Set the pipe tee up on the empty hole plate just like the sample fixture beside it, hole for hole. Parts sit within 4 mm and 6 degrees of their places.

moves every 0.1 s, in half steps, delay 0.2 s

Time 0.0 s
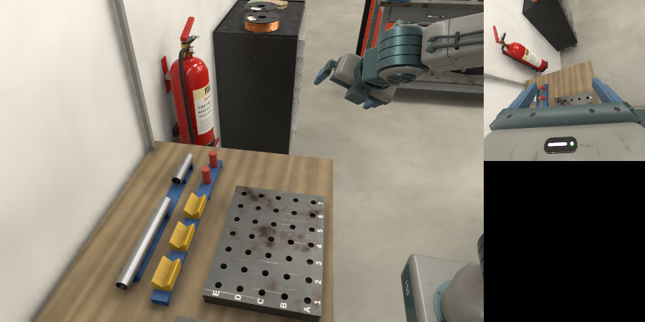C539 R554591421488566574589540479110e627528326

hold
R498500500
R492502502500498500500
R480506505500494500500
R465512508500490498500
R449518511502486498500
R437524510502484498500
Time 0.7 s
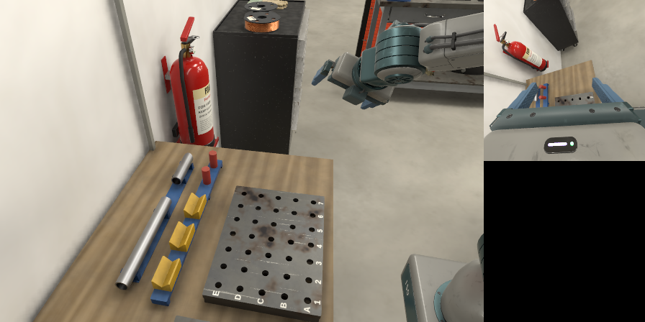C539 R552592421486566574590540481110e626528327

R425528509502480498500e446496527
R413532507502476498500e438496528
R404540502502472496500e424498523
R394546496502468496500
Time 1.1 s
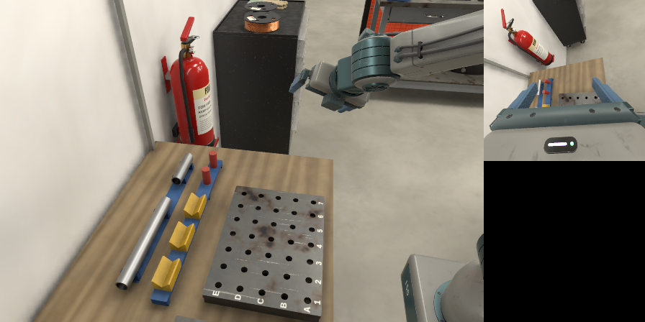C539 R538597424479565573592538492110e615527331

R388552489504466494500
R385556481504462494500e399514506
R382562469504460492500e394522496
R380564457504458492500e393528485
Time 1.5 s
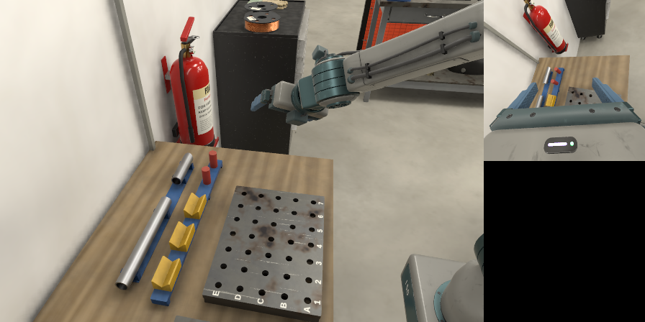C539 R516606423465565568593535514110e597527336

R385570449505456490500
R391572441507454488500
R398574432507454488500
R405574420505454486500e405554448
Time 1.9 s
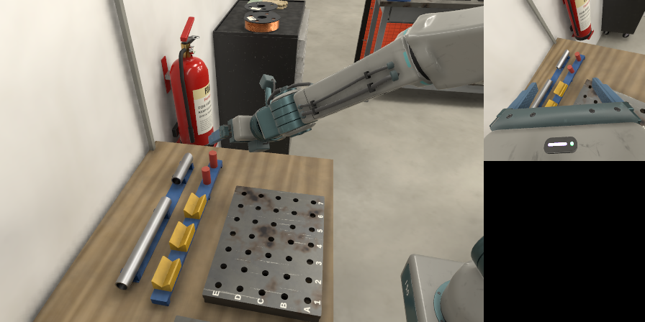C539 R491621415450565557586528543110e574533334

R417572417505454486500e415558447
R431572416503454484500e424560439
R441570412503456484500e434564436
R451566413505460484500e444564436
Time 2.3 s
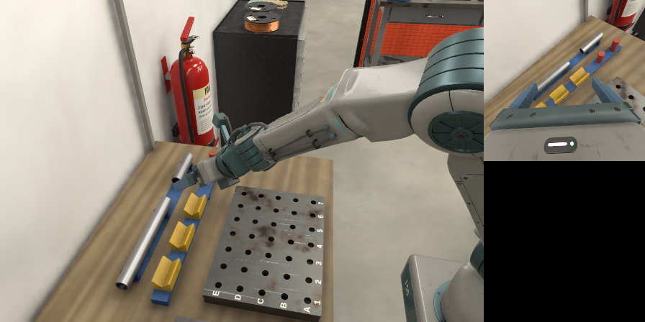C539 R470637399441569541569517571110e553544324

R463560418505462484500e454560439
R473554424503464484500e463556444
R480550431503470486500e471554448
R486544439503474488500e479548453
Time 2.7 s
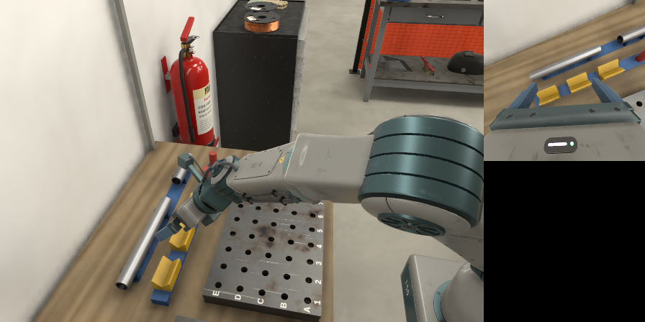C539 R459651380439576525545507589110e541558310

R491536449503478488500e484540461
R496528462503482490500e488532471
R498520474500488494500e493522480
R499512484500494496500e497514488
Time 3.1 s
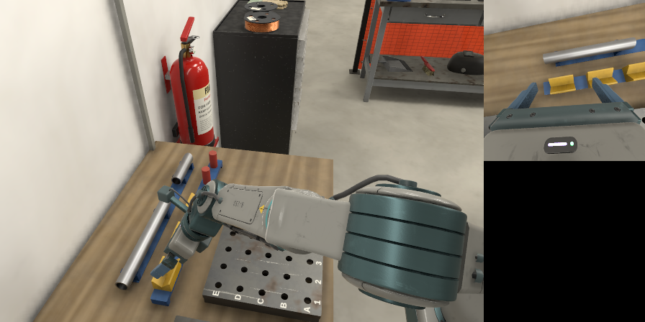C539 R455661367444581514527501596110e536568300

R500504494e498506494
hold
hold
hold
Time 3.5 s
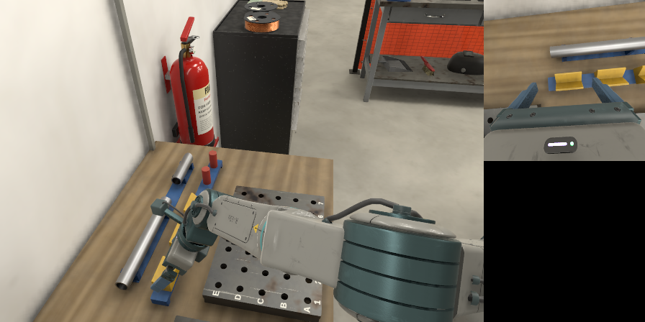C539 R455664363446583512521500598110e535572297

R498512506500498500488
R495526510500498500474
R491544515500498500500
R487554515
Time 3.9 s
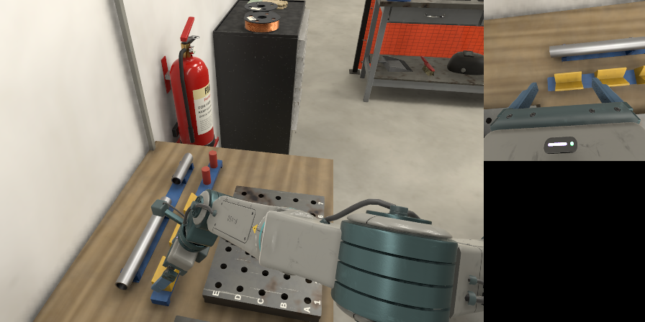C539 R455666364446583511520500598093e534572297

R485550511
R488538505
R494524502
R496516500
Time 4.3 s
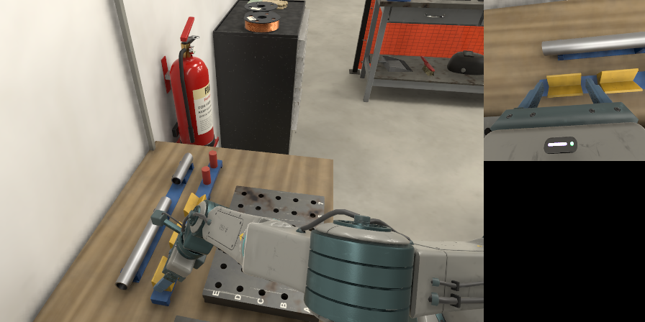C539 R452676366446583511519500598084e529579301

R498508500
R498504500
hold
hold
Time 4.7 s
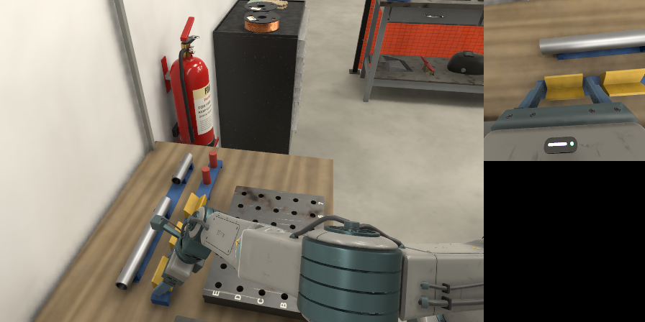C539 R451679366446583511520500598084e527582301

R500498500500500500460
R500498500500500500460
R500500500500498500460
R500500500498498500490
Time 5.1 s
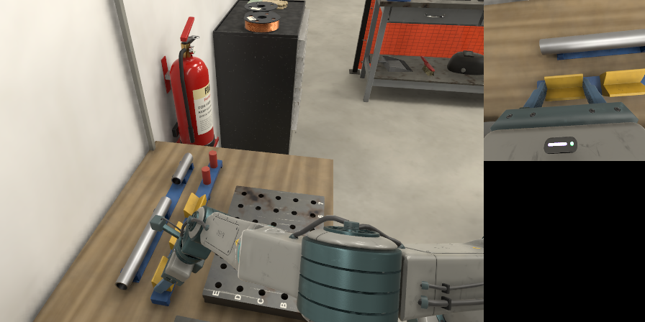C539 R451679366446583511520500598070e527582301

R502500502498500500490
R502500502500502500490
hold
R500500500500500500500
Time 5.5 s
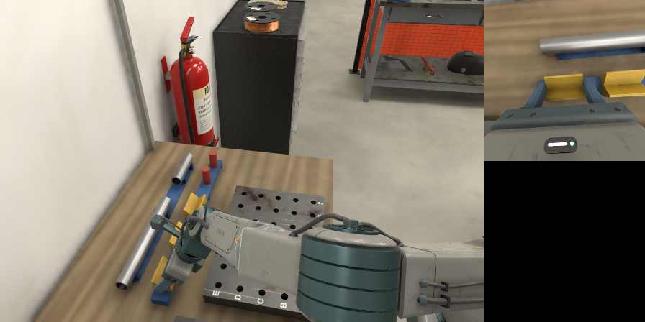C539 R451679366445583510519500598070e527582302

hold
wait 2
R500486500e502498496
R502472500
R514456501
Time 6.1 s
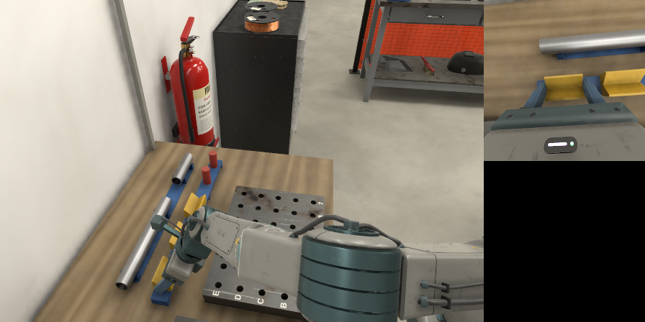C539 R451679366446583511519500598070e527582301

R532446506
R561454512
R587472515
R601482518e530460496
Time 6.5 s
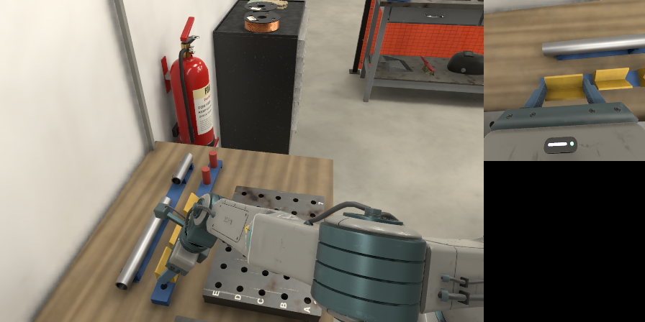C539 R456670367445583511519500598070e530576300

R603486518e526466496
R603488518500502500500e526466502
R601490520e524468505
R591498518
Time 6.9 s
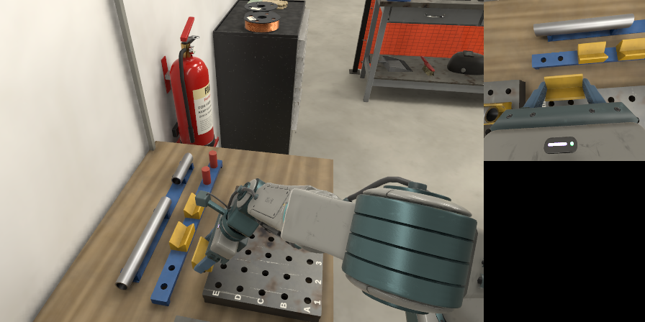C539 R477666371445583511519500598070e537567300

R571506512
R546516509
R528522506
R514520503
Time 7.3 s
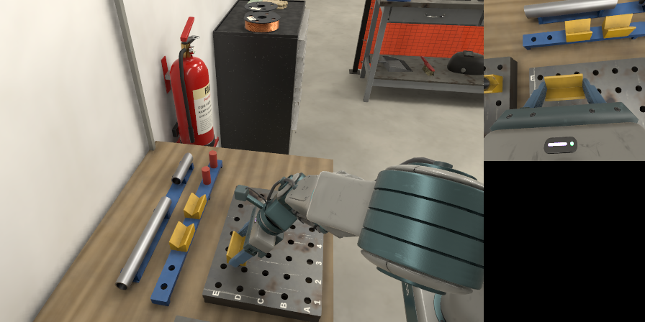C539 R495667374445583511520500598070e540562301

R506512502
R500506500
R500502500
hold
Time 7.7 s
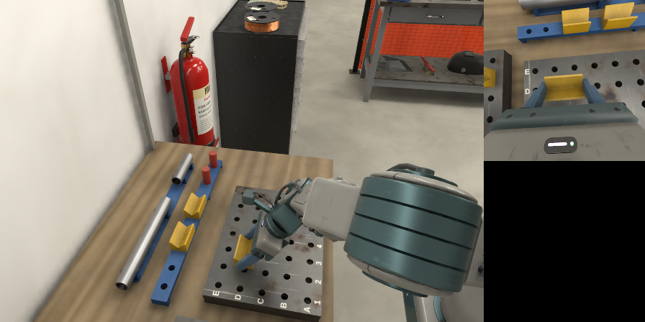C539 R497670375446583511520500598070e538564302

hold
R500500500
R500506502
R500510504
R502510504
R502510502
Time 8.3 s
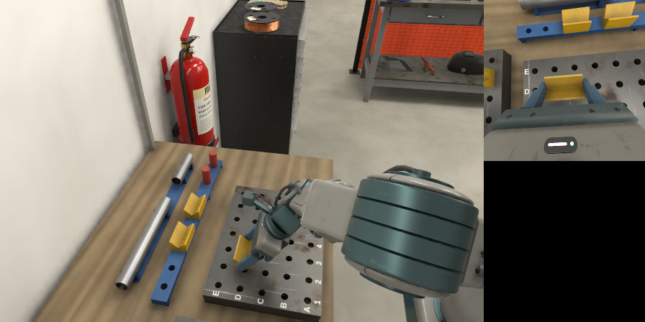C539 R497671375446583511520500598070e537565302

R502510500
R500510500
R500510500
R500510500
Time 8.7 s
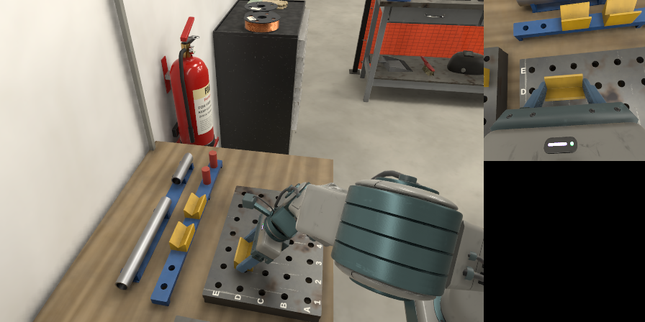C539 R497674375446583511520500598070e535568303

R500510500
R500508500502500502500
R500504500
hold
